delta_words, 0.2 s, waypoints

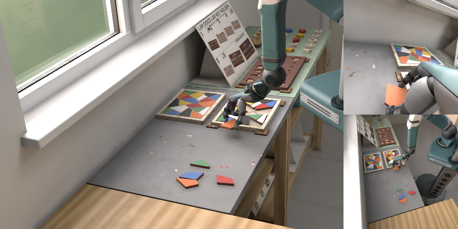R 145 815 1562, -36 91 -22, -48 2 88, 29, tips 15 16 124, 15 76 125, 6 44 70. Base. Camera 866, -4 44 90, 100 8 0

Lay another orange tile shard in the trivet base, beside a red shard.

R right 23 away 22 cw 4 close 15t500504500i500496500m500500501 B500500500
